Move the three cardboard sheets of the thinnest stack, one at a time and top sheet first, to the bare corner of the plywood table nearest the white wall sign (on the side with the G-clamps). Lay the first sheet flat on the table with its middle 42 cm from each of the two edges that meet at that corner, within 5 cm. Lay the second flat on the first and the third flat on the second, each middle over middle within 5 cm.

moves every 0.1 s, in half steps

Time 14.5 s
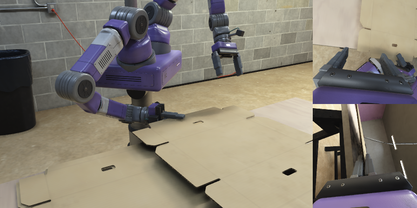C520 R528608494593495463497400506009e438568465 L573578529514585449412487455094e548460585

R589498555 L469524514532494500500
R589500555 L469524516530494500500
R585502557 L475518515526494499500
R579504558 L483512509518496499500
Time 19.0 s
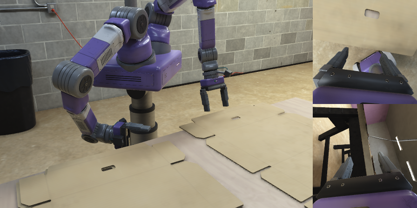C520 R491623478595500469500400500076e438558459 L564616535516595474414500448094e540487543

R407502437500510500500 L524500461498500500500e500504498
R407500435500512500500 L526500455498500498500e506504502
R407500435498512500500 L529500453496500498500e512502507
R409500435498512500500 L529498451496500498500
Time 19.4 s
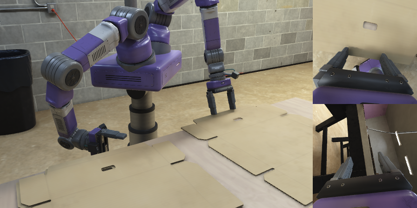C520 R471623464592500462500400500076e429553462 L570616525517594471414500448094e542487543

R409500435500512500500 L529500451
R409500441 L527500451498500498500
R415500449500506500500 L529502451496500498500
R430500460 L526502457496500498500
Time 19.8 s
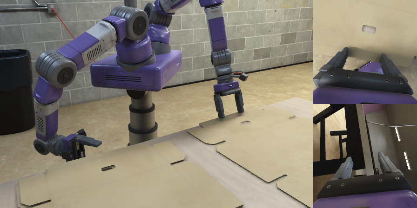C520 R452623453590500457500400500076e424552467 L576615515518594470414500449094e545489545

R447500471 L524502461
R469502482 L518502471
L513500481
L502492496
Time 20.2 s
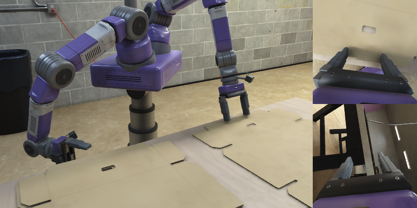C520 R446623449590500457500400500076e422553469 L579615510518594470414500449094e549491546

L491478514
L480456531500500500500
L474440545502500500500
L471430553504500502500
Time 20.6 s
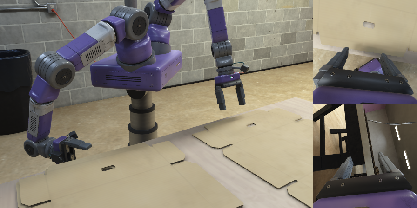C520 R446623449590500457500400500076e422553469 L575605517518594470414500449094e545482549

L467424554
L467422556504500502500
L467424556506500502500
L471436547
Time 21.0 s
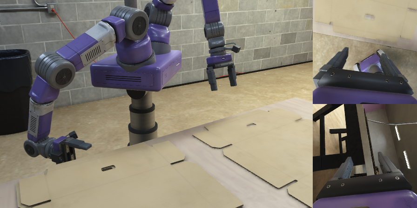C520 R446623449590500457500400500076e422553469 L568589529517595473414500448094e539465562

L478450535502500502500
L487472521502500502500
L495490510
hold
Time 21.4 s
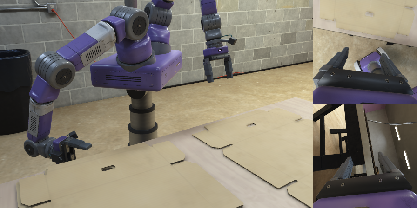C520 R446623449590500457500400500076e422553469 L565583532516595473414500448094e538459571

hold
R505500486504500508500
R509502472509500519500
R512506463513500525500
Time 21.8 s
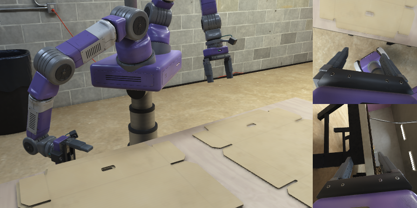C520 R448623446590510457509400496076e423549466 L565583532516595473414500448094e538459571

R512510463513500527500
R509512474509500519500
R502512492
R493510512
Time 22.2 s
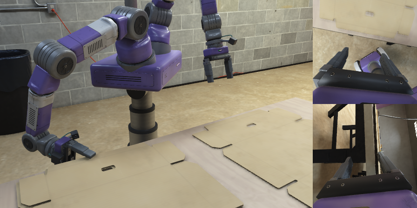C520 R449625441588521458519402491077e426543461 L566583532516595473414500448094e538459571

R487506523
R482506535
R480506537
R482506539502500502500
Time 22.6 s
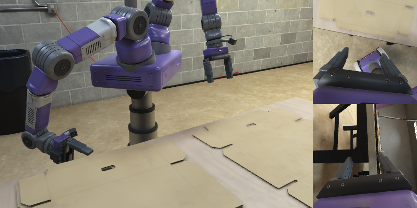C520 R446626448588521457519402491076e423545463 L566583532516595473414500448094e538459571

R482500537
R482498535e493504510
R486496529
R495488510498500496500
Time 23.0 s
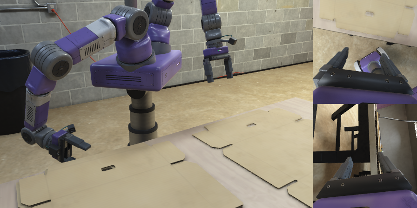C520 R442625455588522457519402490076e421545466 L565583532516595473414500448094e538458571

R506476492495500490500
R515468477491500483500
R522466469489500477500
R522470469489498477500
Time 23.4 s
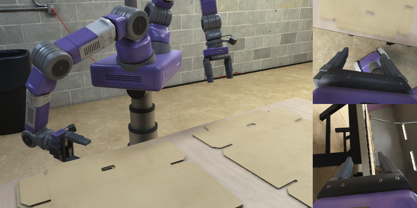C520 R445619450590509456508400496076e421545466 L566583532516595473414500448094e538459571

R517476475491500481500
R509486484
hold
hold
hold
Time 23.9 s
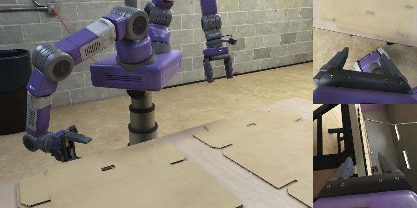C520 R448616447590500456500400500076e422546465 L566583532516595473414500448094e538459571

R502514498
R502526496
R505534488502500504500
R507534480505500510500
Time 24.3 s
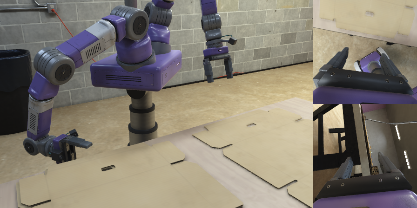C520 R448621446590502456501400499076e423550467 L565583532516595473414500448094e538459571

R509526472509500519500
R510516470511500523500
R507512480509500517500
R502512492506500508500
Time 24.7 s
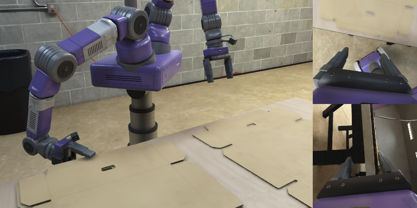C520 R450625440589516457514401493076e426546462 L566583532516595473414500448094e538458571

R500510498
hold
hold
R498506504
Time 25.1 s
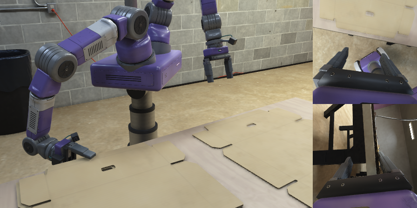C520 R450625440589516457515401493077e426546462 L566583533516595473414500448094e538459571

R495506512
R491506518
R489506519
R493506514
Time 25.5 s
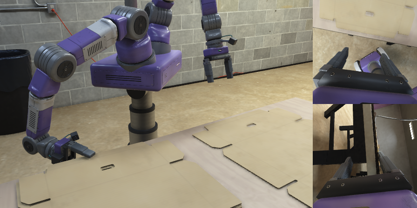C520 R449625442589516457515401493077e425546463 L566583533516595473414500448094e538459571

hold
hold
R493506514
R489506523
